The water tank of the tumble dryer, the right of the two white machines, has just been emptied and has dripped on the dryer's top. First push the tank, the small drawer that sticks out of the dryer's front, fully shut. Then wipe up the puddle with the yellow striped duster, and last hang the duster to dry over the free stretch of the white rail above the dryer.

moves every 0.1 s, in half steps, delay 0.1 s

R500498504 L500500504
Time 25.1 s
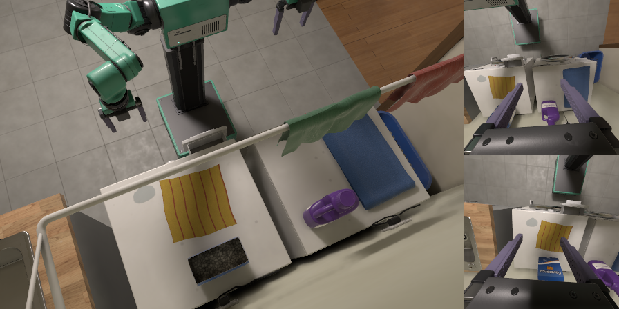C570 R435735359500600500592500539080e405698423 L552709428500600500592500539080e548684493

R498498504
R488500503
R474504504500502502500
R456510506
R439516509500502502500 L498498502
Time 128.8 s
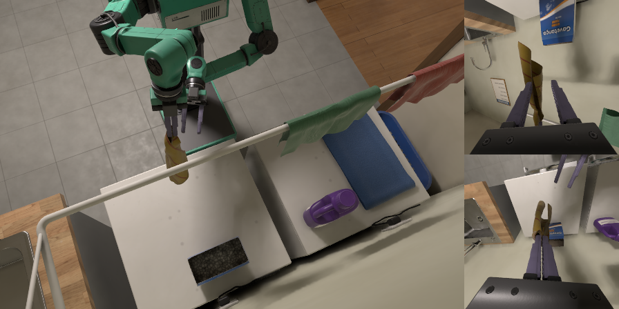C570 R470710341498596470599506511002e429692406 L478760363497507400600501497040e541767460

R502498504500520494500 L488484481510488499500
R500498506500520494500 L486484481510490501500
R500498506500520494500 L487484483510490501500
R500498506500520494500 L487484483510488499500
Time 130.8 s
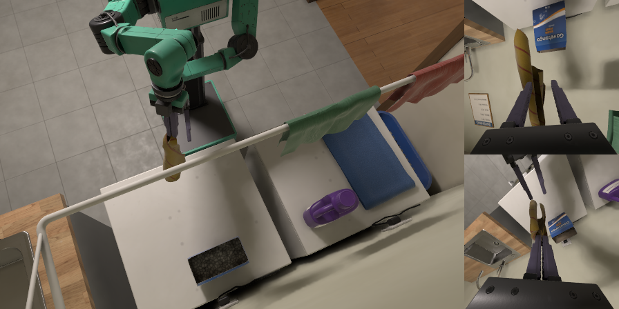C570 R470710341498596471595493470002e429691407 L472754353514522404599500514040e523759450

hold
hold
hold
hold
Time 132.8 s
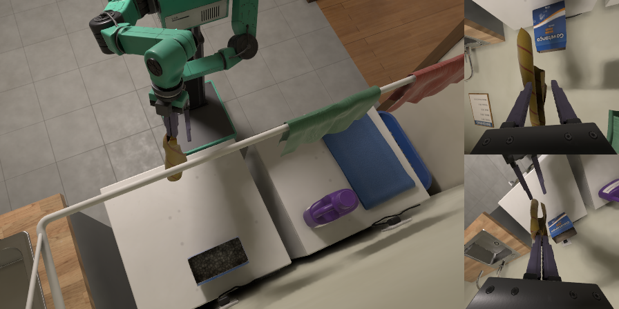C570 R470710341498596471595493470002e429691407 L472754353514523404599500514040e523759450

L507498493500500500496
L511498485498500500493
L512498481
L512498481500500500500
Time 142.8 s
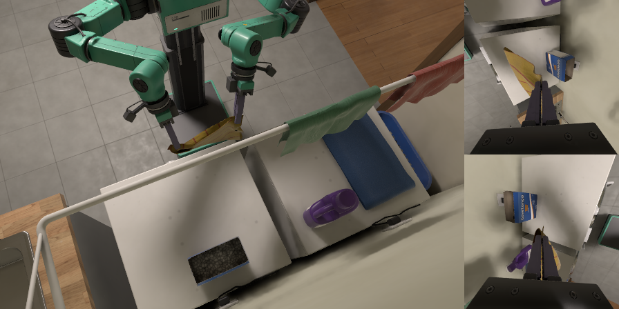C570 R470742344523591464464542584002e399703411 L514738363492588453533458416002e557716448

R491538513531500513500 L495530512533500513500
R491538511531500515500 L493530513533500513500
R491538513533500515500 L493530515533500511500
R491536513533500515500e559496481 L495528514533500511500
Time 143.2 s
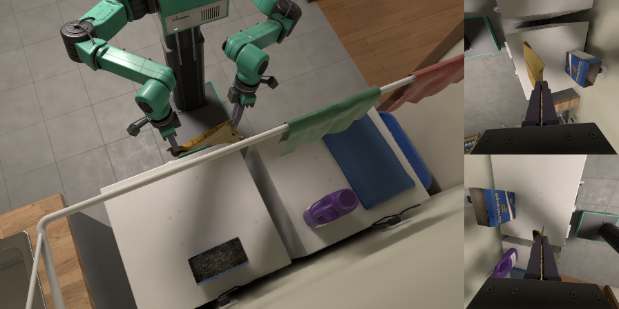C570 R468751346513598489461516591002e408703406 L512745365482596476536484408002e549715444

R491534513531500515500 L495526512533500511500
R491532513529500516500 L495526514531500511500
R493526511525500512500 L497522512525500510500
R495518508517500509500 L499514512519500506500
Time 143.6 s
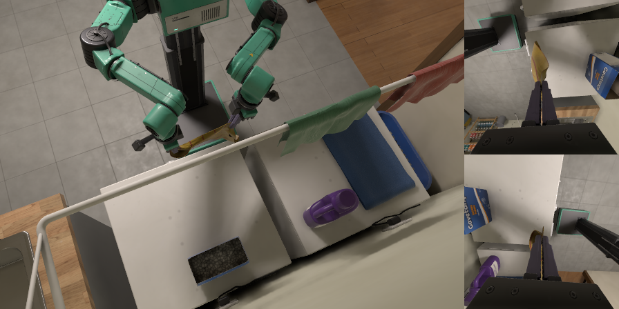C570 R466758348503599511461491592002e421704402 L511751366474596499535509407002e535712440

R497508508508500505500 L499506512
L501500512502498500500
R499498508
hold
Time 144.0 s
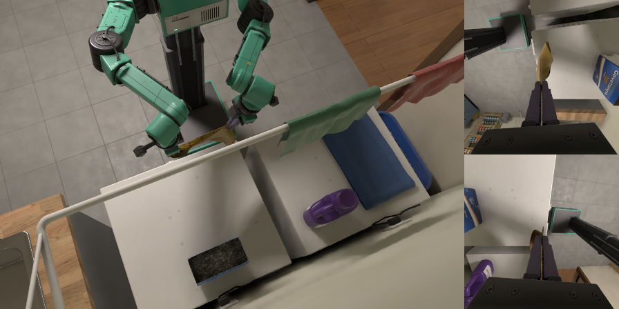C570 R466759349501599515461486591002e423705402 L510752367473596503536513407002e528710439

hold
hold
hold
hold
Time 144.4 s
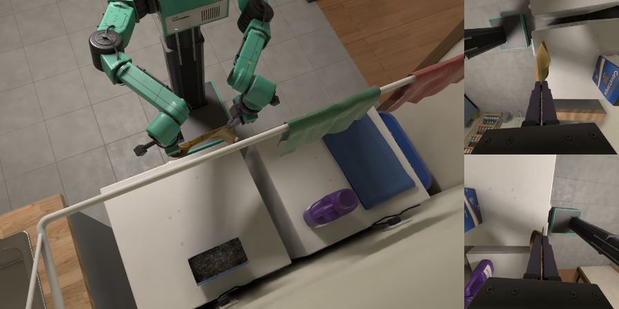C570 R466759348501599515461486591002e423705402 L511752367472596503536513408002e528710439

hold
hold
hold
hold
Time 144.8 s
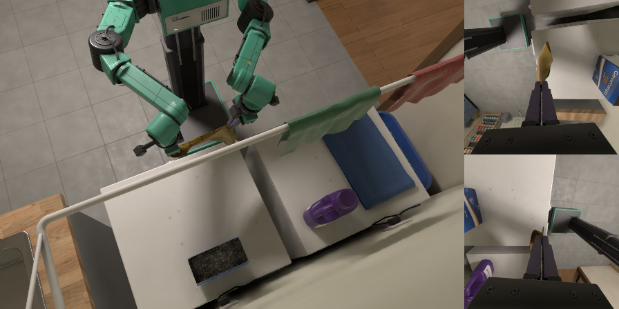C570 R466759349501599515461487591002e423705402 L511752367473596503536513408002e528710439

hold
hold
R495498516 L496500518
R491498533 L487504533e581522511
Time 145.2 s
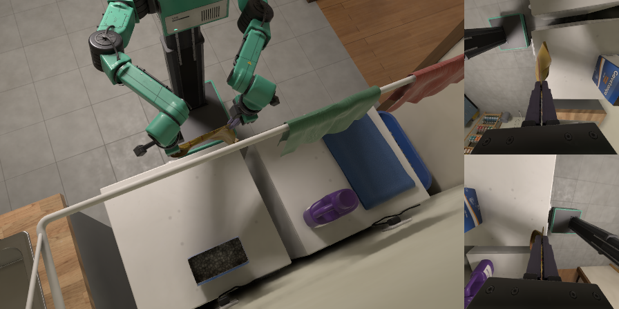C570 R465759349501599515461487591002e422705402 L510752367473596503536513407002e532712439

R489498541 L486508543e578516516
R492496543 L486508547e553516512
R491498541 L484506544e539514513
R489498537 L483508538
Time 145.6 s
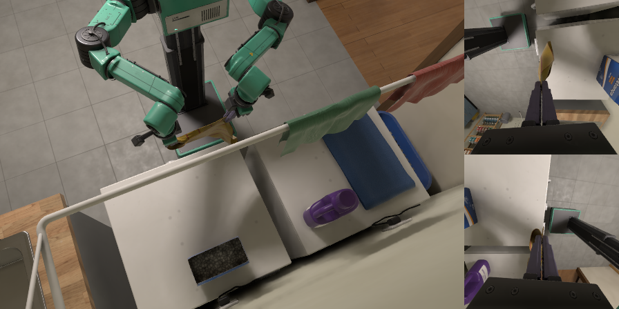C570 R463759357501599514461487591002e412704404 L507754375473596502536512407002e546715443

R489498535 L483508534
R489500537 L483506534
R488498543 L481506540
R478498568e450502524 L474504568
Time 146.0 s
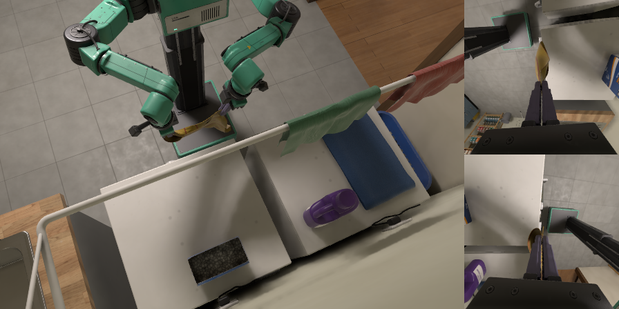C570 R460759365501599514461487591002e405704407 L502756382473596503536513408002e552718445

R469498585e439506533 L467498587
R482496548e473502516 L484496549
R503496494 L505498494
R520500456 L518500456
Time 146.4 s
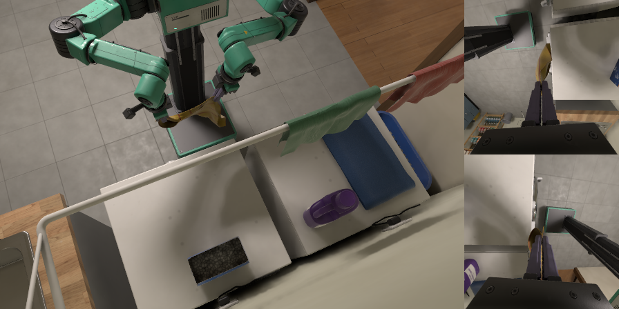C570 R457759374501599515461487591002e398705411 L499755392473596502536513407002e556720448

R526504446 L526504446
R522502452 L524502452
R517496462 L519496460
R515494467 L515494467
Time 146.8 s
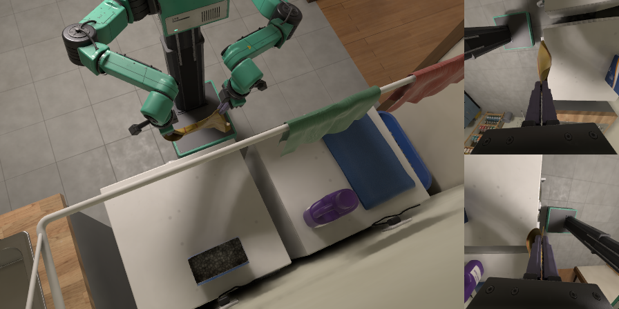C570 R462760362501599516461486591002e407704406 L504756380472596504536514408002e550718444

R517494466 L515494469
R519496460 L519496462
R520500456 L522500456
R520502456 L522502454
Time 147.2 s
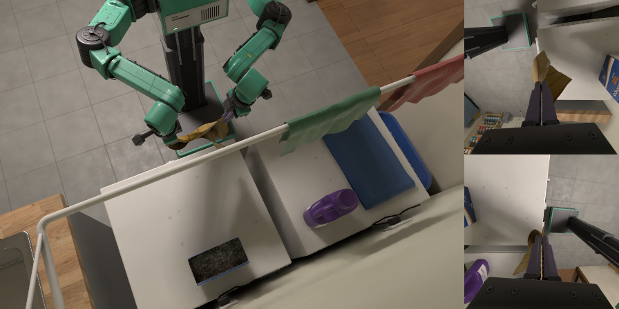C570 R465759353501599516461486591002e418705403 L507755371472596503535514407002e540715441

R519500458 L515500467
R512498473 L505498492e417474493
R503496494e530498500 Le460490497
hold
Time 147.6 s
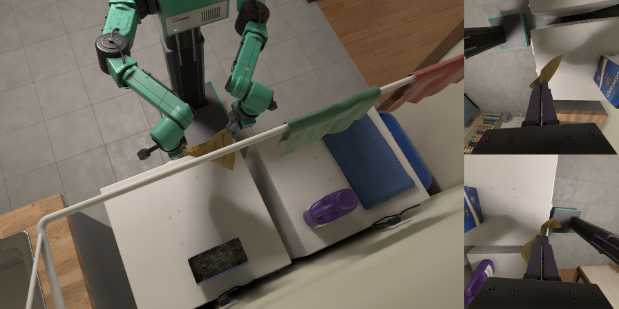C570 R468760346501599515461486591002e428705401 L509756365472596503536513408002e524710439

L501498514
hold
hold
R502500502
